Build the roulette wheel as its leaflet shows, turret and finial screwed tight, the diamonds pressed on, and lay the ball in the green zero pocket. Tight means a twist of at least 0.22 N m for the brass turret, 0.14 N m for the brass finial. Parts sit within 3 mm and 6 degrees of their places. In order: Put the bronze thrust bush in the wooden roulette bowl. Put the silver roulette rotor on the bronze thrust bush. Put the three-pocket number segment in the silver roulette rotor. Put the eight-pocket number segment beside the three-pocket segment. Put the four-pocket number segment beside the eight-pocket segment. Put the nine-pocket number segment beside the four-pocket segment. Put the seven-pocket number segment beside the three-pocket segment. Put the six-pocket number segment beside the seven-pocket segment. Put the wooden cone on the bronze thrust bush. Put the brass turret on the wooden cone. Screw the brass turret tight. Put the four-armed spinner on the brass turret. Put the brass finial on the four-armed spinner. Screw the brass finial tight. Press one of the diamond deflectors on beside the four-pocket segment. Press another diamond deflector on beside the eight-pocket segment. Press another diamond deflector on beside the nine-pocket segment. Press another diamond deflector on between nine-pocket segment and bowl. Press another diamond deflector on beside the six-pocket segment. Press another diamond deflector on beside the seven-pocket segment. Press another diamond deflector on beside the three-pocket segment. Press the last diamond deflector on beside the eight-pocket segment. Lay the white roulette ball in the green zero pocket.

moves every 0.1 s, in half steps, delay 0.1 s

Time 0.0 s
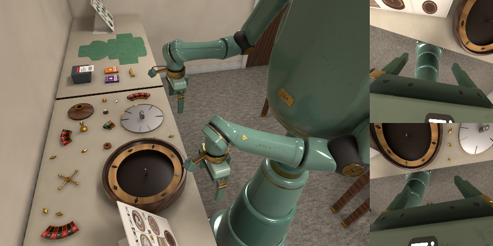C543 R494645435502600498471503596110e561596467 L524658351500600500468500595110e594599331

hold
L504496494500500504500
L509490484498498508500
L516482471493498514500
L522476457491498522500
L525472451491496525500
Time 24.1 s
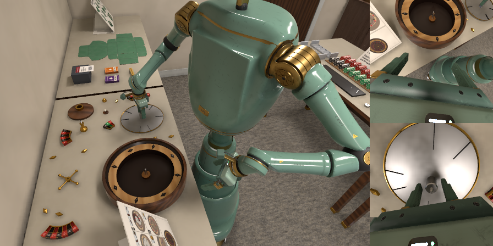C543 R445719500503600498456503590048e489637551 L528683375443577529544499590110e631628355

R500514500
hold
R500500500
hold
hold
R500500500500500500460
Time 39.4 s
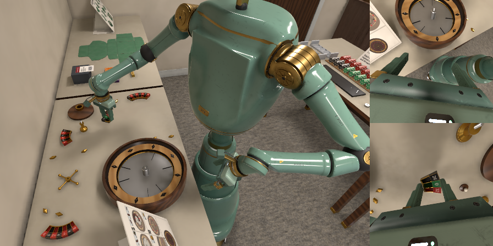C543 R405706479502600500415502553044e461639526 L528683375443577529544499590110e631628355

R516480467500470498500
R518490461500464498500
R525490453500464500500
R527492447500464500500
R527490443500464500500
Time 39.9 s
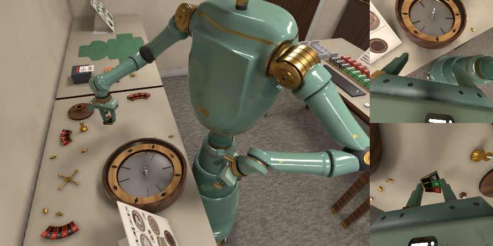C543 R411701467503600501404502526044e460639524 L528683375443577529544499590110e631628355

R527490443500464500500
R529492444500462500500
R529492446500464500500
R529490444498464500500
R529492446498464500500
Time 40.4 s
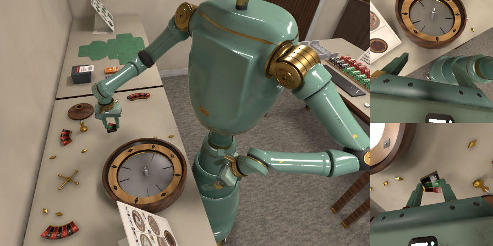C543 R419699452502600502400502492044e459641516 L528683375443577529544499590110e631628355

R529492446500464500500
R531492444500464500500e502512458
R531490444500464500500
R533492446500464500500
R533492448500464500500
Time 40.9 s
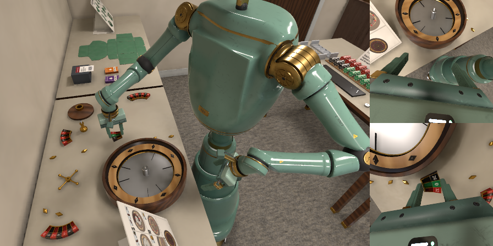C543 R428697437501600502409502458044e459644506 L528683375443577529544499590110e631628355

R533494448498464500500
R531496448496464502500
R533498450496464502500
R535500452496464502500
R535502452496464502500
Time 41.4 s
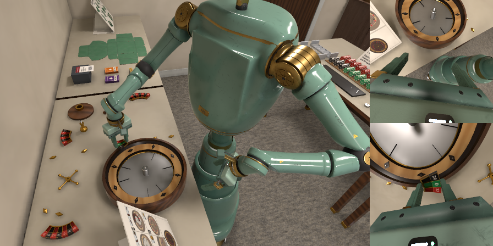C543 R438696423500600501428500430044e459645496 L528683375443577529544499590110e631628355

R533500452496464502500
R535500452494464502500
R535502452494464502500
R533502452496464502500
R535500450496464502500
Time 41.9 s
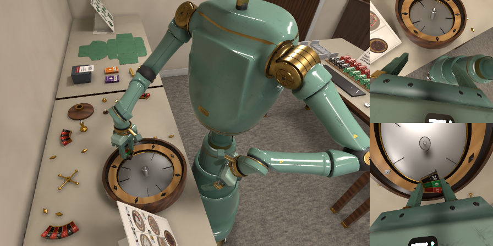C543 R448697410499600497456496410044e461646487 L528683375443577529544499590110e631628355

R537500450496464502500
R535500452496464502500
R535500452494464500500
R533500452494464502500
R528500458496464502500
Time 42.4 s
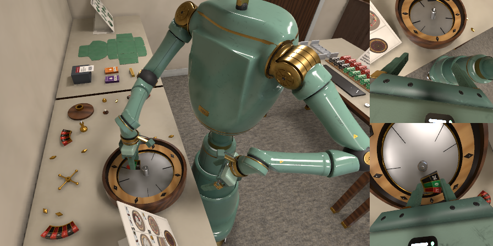C543 R456697399500600493486493401044e464645476 L528683375443577529544499590110e631628355

R526500463496464502500
R526502467496466502500
R530504468496468502500
R544514460496470500500
R557522455494472498500
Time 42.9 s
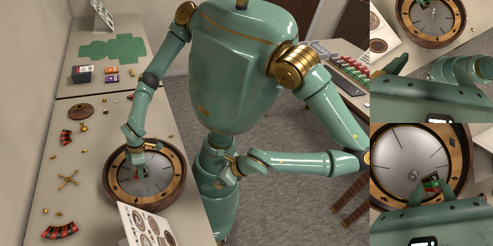C543 R465698388501599489522489403044e466643468 L528683375443577529544499590110e631628355

R552524465494474498500
R539524478496478498500
R525526487498486498500
R516528493498494500500
R508526496
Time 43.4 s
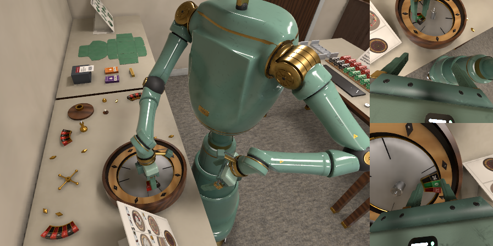C543 R475706381505599487540486409044e472643460 L528683375443577529544499590110e631628355

R504520500
hold
R500502502
hold
hold
hold
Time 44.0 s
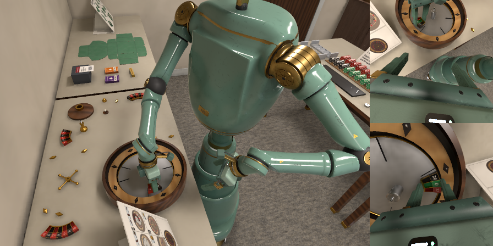C543 R476709381505599487540486409044e474644459 L528683375443577529544499590110e631628355

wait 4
R498504500504498500500
R498510498506498500500
R498512498506498502500
R498512498
R498512500
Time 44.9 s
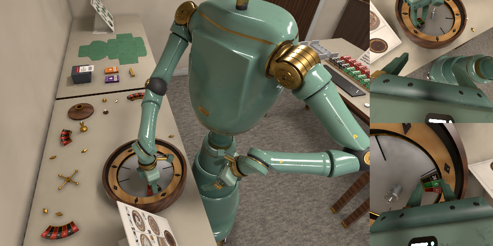C543 R476711381505599490541489410044e475643456 L528683375443577529544499590110e631628355

R500510500
R500506500
hold
hold
hold
hold
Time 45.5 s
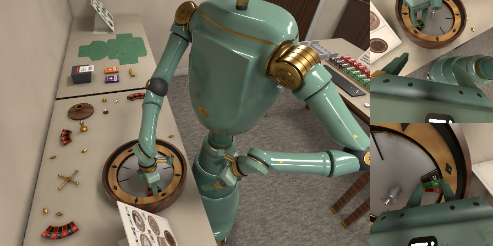C543 R476713381504599490541490410044e476643455 L528683375443577529544499590110e631628355

hold
hold
hold
R500500500500500500514
R500500500500500500509
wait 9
R500486502500500500504
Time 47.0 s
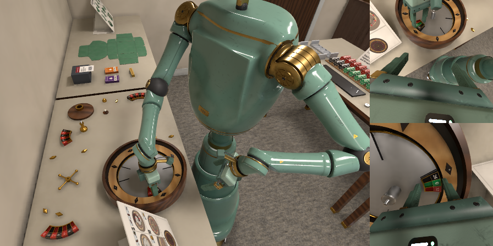C543 R476714380504599490541490410053e476643455 L528683375443577529544499590110e631628355

R500470504
R497452510
R493442518502502500500
R484452529504510500500
R480470537504520500500e486512533
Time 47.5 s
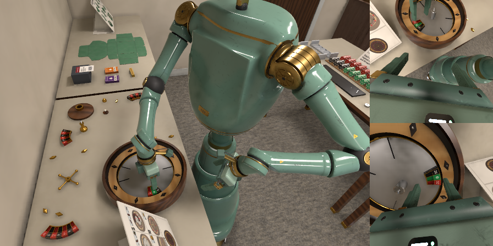C543 R475703383504600491540490409057e472643459 L528683375443577529544499590110e631628355

R478486539504530500500
R476492539506534500500
R474494543508536500500
R471494548508536500500
R469492550506534500500
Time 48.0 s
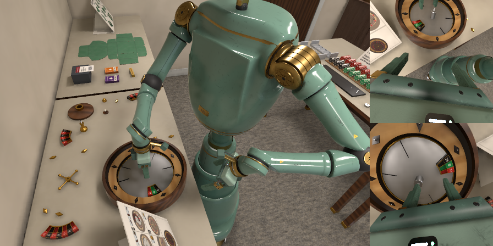C543 R468699393501600495512495401057e469646469 L528683375443577529544499590110e631628355

R469492550506534500500
R469494552506536500500
R469494552506536500500
R469492554506534500500
R469492558506534500500
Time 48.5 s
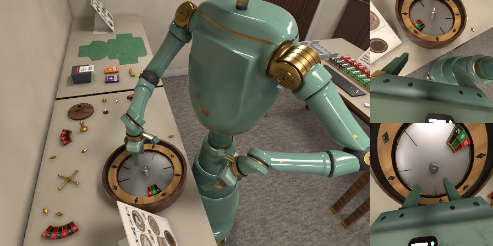C543 R460697406500600499479499402057e465647480 L528683375443577529544499590110e631628355

R470494560506536500500
R475498559506536498500
R479498553504534498500
R483498549502534500500
R485500553500536500500e503504550
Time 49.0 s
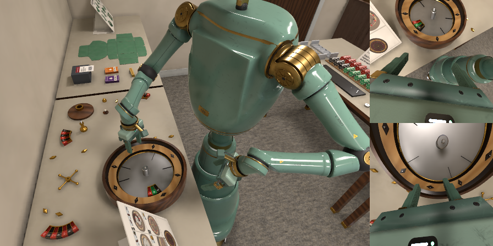C543 R452696421500600503448503415057e462647492 L528683375443577529544499590110e631628355

R483500559500536500500
R482500563500536500500
R482498561500534500500
R484500561502534500500
R482500561502536500500
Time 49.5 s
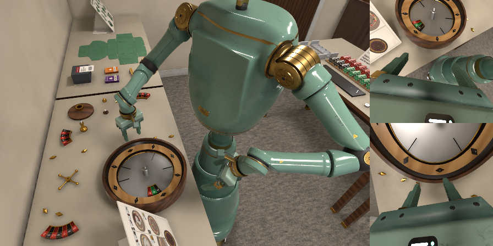C543 R447696437501600503423503437057e462646508 L528683375443577529544499590110e631628355

R482500561500536500500
R482502563500536500500e509486555
R482502561500534498500
R482500561500534498500
R482500561500536500500
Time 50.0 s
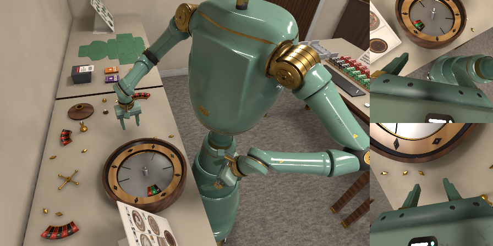C543 R442696453503600502406503466057e464643523 L528683375443577529544499590110e631628355

R482500561500536500500
R482500561500534500500
R484502565502534500500e513478549
R486504565502536500500
R490504568500536500500
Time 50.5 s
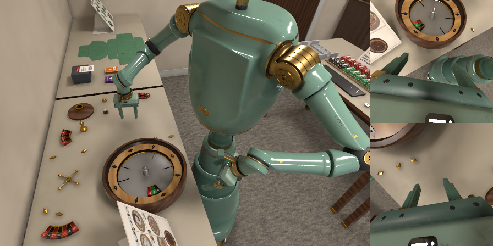C543 R437697470503600501400503499057e466636537 L528683375443577529544499590110e631628355

R492504568500536500500
R494506570500534500500
R498508570500534500500
R500508572500536500500
R500508572502536500500e520462539
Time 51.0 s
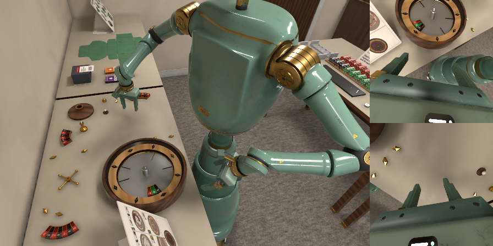C543 R435698487503600500404503529057e470626550 L528683375443577529544499590110e631628355

R500508572502534500500
R500508572500534500500
R500508574500536500500e524468531
R500510574500536500500
R502510574500536500500
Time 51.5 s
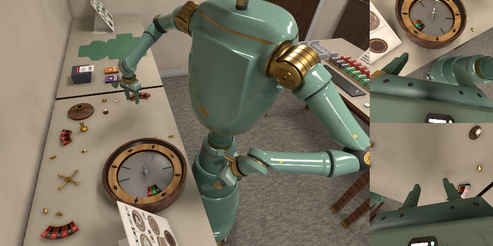C543 R434701509503600499421503562057e476615560 L528683375443577529544499590110e631628355

R502510574502536500500
R502510574502536500500
R500510574500534500500
R500510572500534500500
R500508574502536500500e542512508
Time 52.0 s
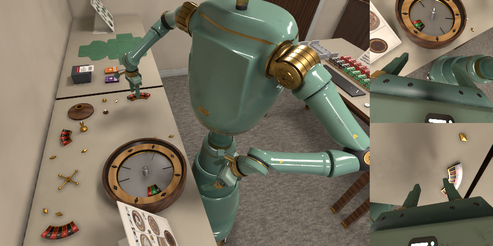C543 R434703530503600498446504584057e486613566 L528683375443577529544499590110e631628355

R500508572502536500500e548528503
R501508554500536500500
R500510538500534500500
R500518540502524500500
R499532546502514500500
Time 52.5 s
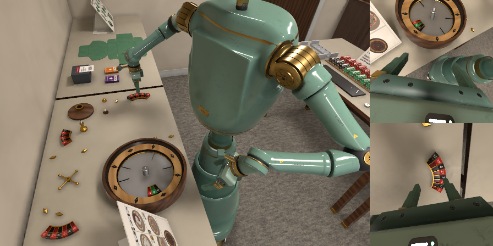C543 R434706546502600497476504597057e495616567 L528683375443577529544499590110e631628355

R500546536
R499554518
R500552506
R500542500
R500530498
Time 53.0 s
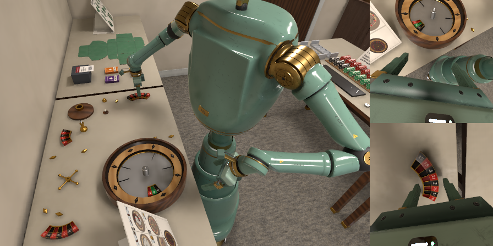C543 R434719552503600497480503598057e494624563 L528683375443577529544499590110e631628355

R500520500
R500510500
hold
hold
hold
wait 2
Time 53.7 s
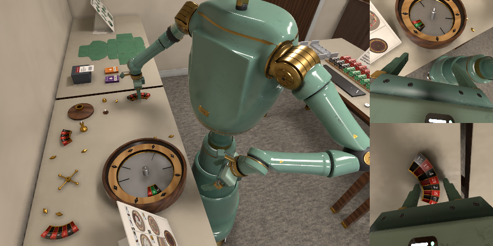C543 R433723552502600498479503598057e493627560 L528683375443577529544499590110e631628355

hold
hold
R498500496
R496500494
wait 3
R500498500500500500460
R500498500500500500460
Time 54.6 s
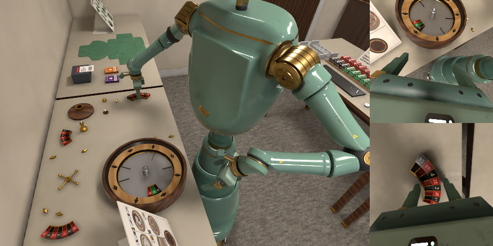C543 R433723551502600498479503598057e493627560 L528683375443577529544499590110e631628355

R500500500500500500460
R500500500500500500490
R500500500500500500490
R500500500500500500490
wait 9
R500488500e506496502
R500472500
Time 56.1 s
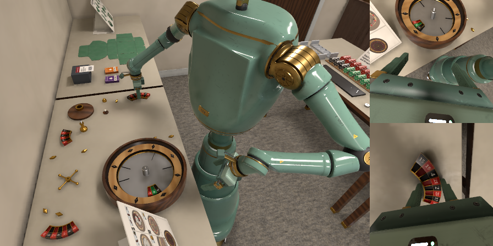C543 R433723551502600498479503598045e493627560 L528683375443577529544499590110e631628355

R502450500
R502430496
R501422478
R496426460498498498500e505470516
R497450456500486498500e506500502
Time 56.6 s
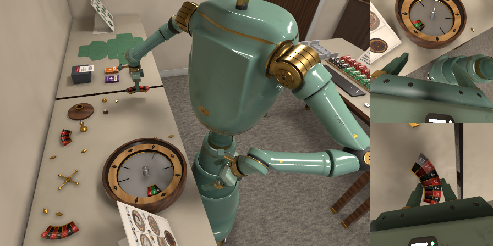C543 R433706548502600498479503598045e495618566 L528683375443577529544499590110e631628355

R497476456500474500500
R493490444500466500500
R492492427500464500500
R491492415500464500500
R493490411498464500500
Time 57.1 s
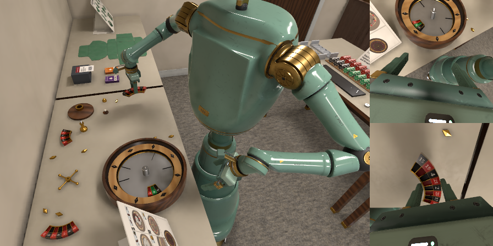C543 R431701532503600499454502589045e492617565 L528683375443577529544499590110e631628355

R493490411498464500500e455508479
R493492413498464500500
R493492413500464500500
R493488411500464500500
R493488411498464500500e462530460
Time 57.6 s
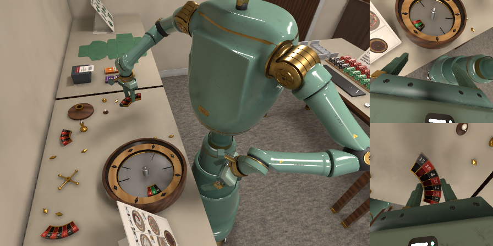C543 R430699507503600500427502568045e478619559 L528683375443577529544499590110e631628355

R493490413498464498500
R493490413498466500500
R493490413498466500500
R495490410500464500500
R497492410500464500500
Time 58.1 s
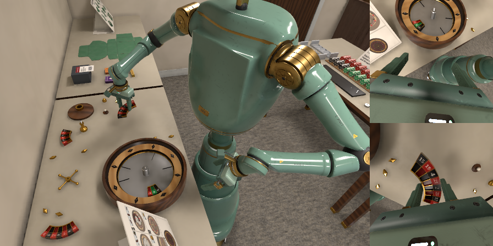C543 R428697486503600500410503543045e469629547 L528683375443577529544499590110e631628355

R501494412498464502500e484544433
R507496412498466502500
R513498413498466502500
R515498411498464504500
R519498411498464504500
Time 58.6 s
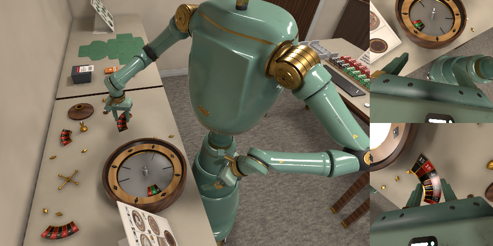C543 R430695459502600501400502507045e463640528 L528683375443577529544499590110e631628355

R521500411498466504500
R521500411498466504500
R521498411498464504500e502520424
R521498413498464504500
R521500413498464504500
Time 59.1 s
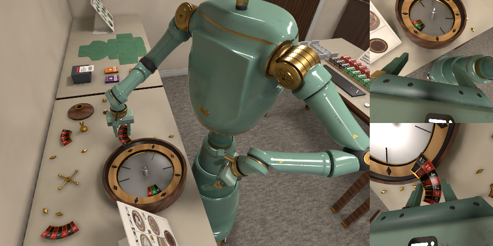C543 R436695434499600500403499474045e462646508 L528683375443577529544499590110e631628355

R521500411498464504500
R521500411498466504500
R523500411498466504500
R523498413498464504500
R521498417498464504500
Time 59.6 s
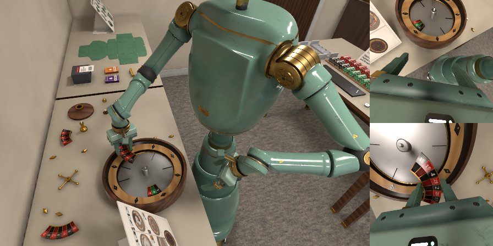C543 R443696410496600498418495443045e462646487 L528683375443577529544499590110e631628355

R518500423498466504500
R518500437498468504500
R517502445496470502500
R521512441496476502500
R528520433496482502500
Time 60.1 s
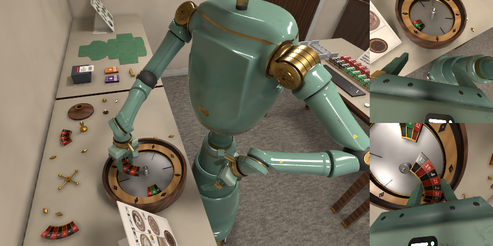C543 R448697392494600495439493421045e464643470 L528683375443577529544499590110e631628355

R528526439496484502500
R527532451496484502500
R518534471498490502500
R511534487
R504528496498500500500
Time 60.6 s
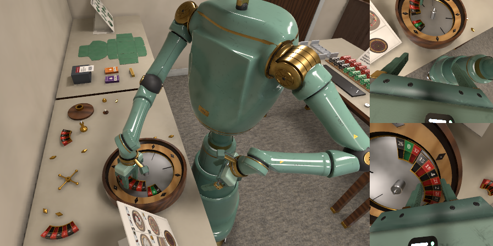C543 R454705380493600493450491414045e470640457 L528683375443577529544499590110e631628355

R502520500
R502510500
hold
hold
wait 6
R498504500
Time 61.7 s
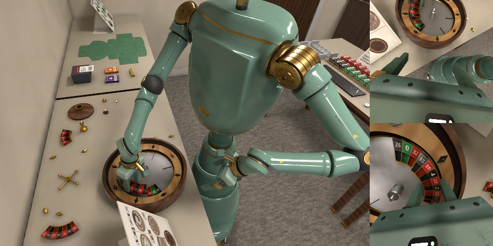C543 R455709379493599492450490414045e472640455 L528683375443577529544499590110e631628355

R498510500
R500514500
R500514500
R498512500
R500510500
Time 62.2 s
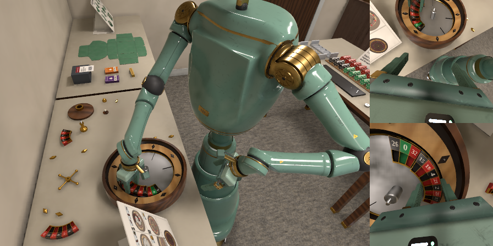C543 R454712379494599492450490414045e473639454 L528683375443577529544499590110e631628355

R500506500
hold
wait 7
R502500502
hold
hold
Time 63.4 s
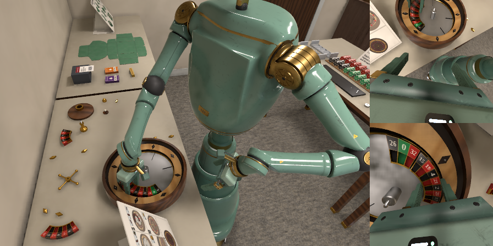C543 R454714379494599492450490414045e473639453 L528683375443577529544499590110e631628355

hold
R500500500500500500514
R500500500500500500509
hold
hold
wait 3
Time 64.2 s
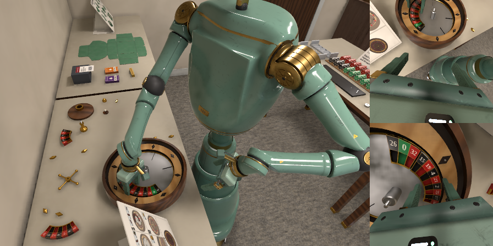C543 R455714379494599492450490414054e473639453 L528683375443577529544499590110e631628355

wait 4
R500486502500500500506
R500472504
R498452506500500500496
R496440508500502500500
R494450506500514498500
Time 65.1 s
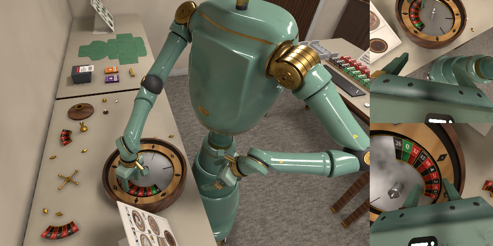C543 R454706380493599492449490414056e471640456 L528683375443577529544499590110e631628355

R492472506502526496500
R490484503502534494500
R490486503502536496500
R492488504502536496500
R492488504502534496500
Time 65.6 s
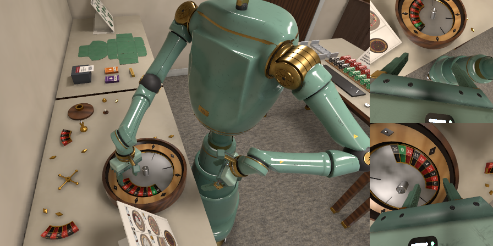C543 R451699381495600495428493431056e469639457 L528683375443577529544499590110e631628355

R490490503502534496500
R486490503502536496500
R486488505502536496500
R488488505502536496500
R488488503502536496500
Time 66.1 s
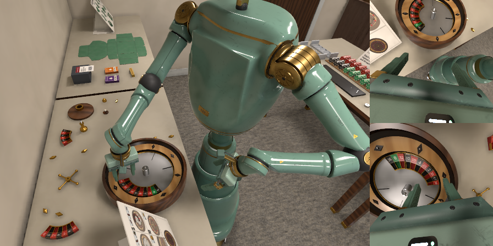C543 R448697381497600498411497455056e469638455 L528683375443577529544499590110e631628355

R488490503502534496500
R490490503502532496500
R490490503502532498500
R490492503502528498500
R490492503502524498500
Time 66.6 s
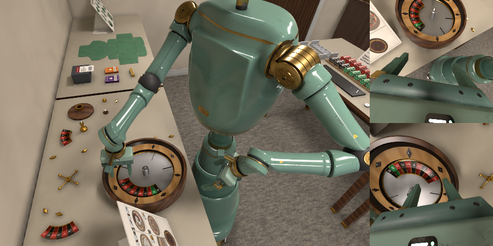C543 R443694382501600500401501489056e469636453 L528683375443577529544499590110e631628355

R492494504502520498500
R496494502502516498500
R498496502500512498500
R498498502500508500500
R498500502500504500500
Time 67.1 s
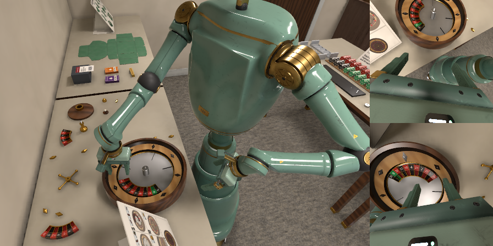C543 R441693382503600501400503504056e469635452 L528683375443577529544499590110e631628355

hold
R500498500
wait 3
R500500502
R500500504 B500500501
R500500504 B501500502
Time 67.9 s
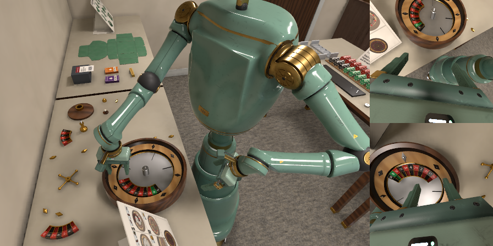C543 R441692383503600501400502506056e469635452 L528683375443577529544499590110e631628355

R498500506500502500500 B501500503
R498500508 B501500504
R497498512500502500500 B501501504
R495498514500502500500 B501501505
R495500514500502500500 B502501506
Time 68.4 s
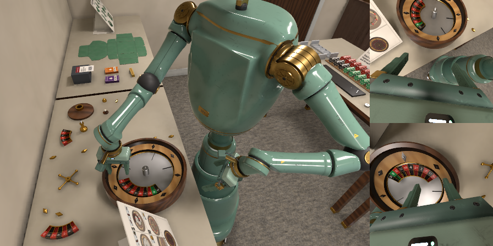C543 R441692383503600501400502506056e468636453 L529683374443577528543499590110e632628355

R495500516500504500500 B502501508
R495500518 B502501509
R495498520500504500500 B503501509
R495498522500504500500 B503501509
R493502524500504500500 B503501511
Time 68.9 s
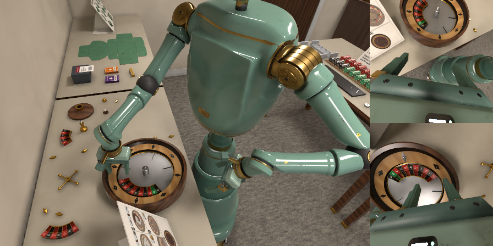C543 R441692383502600501400502506056e467639453 L531683372442577527540499591110e634628356

R491500525500504500500 B503502512
R492498528500506500500 B504502512
R492500530502506500500 B504502513
R490500529502506500500 B504502514
R490500531500506498500 B504502515
